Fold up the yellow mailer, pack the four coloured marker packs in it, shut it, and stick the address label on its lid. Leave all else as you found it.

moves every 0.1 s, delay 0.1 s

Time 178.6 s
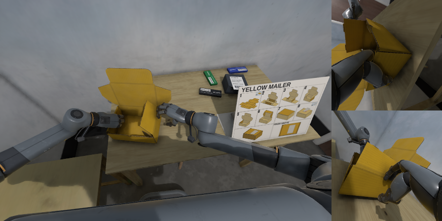C554 R497641347449583521428445543046t517510623i525567623m506579623r484584621e607587280 L436655352505582557400500509004t516469624i524450623m506449623r487449620e380580257 E494554

R482505494501480493500i504538499m500508503
R482505494500480493500i504541498m500511503e485471545
R482506494500480493500i504543497m500513504e480473543
R486512497500483489500i504538496m500511503e477473541 L513503499m500505497r500503499
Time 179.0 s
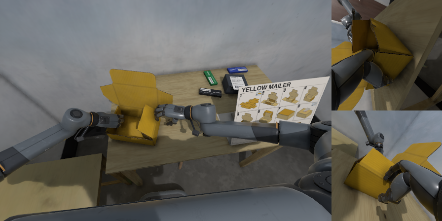C554 R496641346451587511416450522050t517510623i526574624m506579623r484583621e606577293 L436655352505582557400500509004t515471624i524452623m506449622r487448620e381580257 E494554

R494512500500486487500i499491501 Lt507460481i499517490m500507496r500505498
R496513499499490484500i498477504m500500501 L502503501
R497518498499494483500i498478503m500496500
R499517499499498487500i499489501m500492500
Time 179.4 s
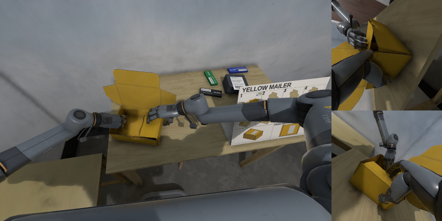C554 R492645345468595503405468502066t517510623i528592624m506594626r484585621e595562311 L439655352505582557400499509004t515469624i524450623m506448623r487447621e381581258 E494554

Ri499491501m500490500
R503513499499500496500i499491501m500490499
Ri499491501m500490499
R502510500i499490501m500490499
